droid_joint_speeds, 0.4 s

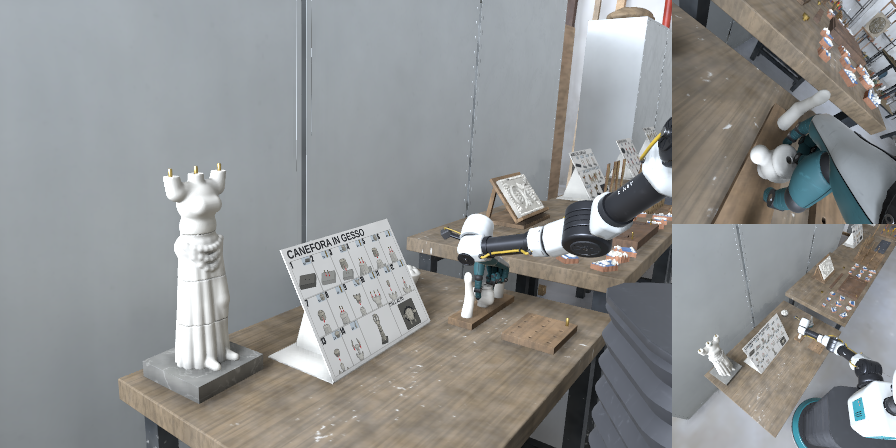R joints 15 50 44 12 -75 98, 254 -765 63, 0 0 -100, -53 -85 0, 41, tips 15 8 124, 15 85 126, 6 43 74, -10 40 66, -21 39 59. Torso joints 358. Base. Camera 438 737 585, 16 -96 -22, -99 -16 1

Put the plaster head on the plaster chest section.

[0.01, 0.00, -0.02, 0.00, 0.01, -0.01, 0.64, 0.000, 0.013, 0.000, 0.001, -0.010, 0.000, 0.000, 0.000, 0.000, 0.000, 0.000, 0.000, 0.000, 0.000, 0.000, 0.000, 0.000, 0.000, 0.000]
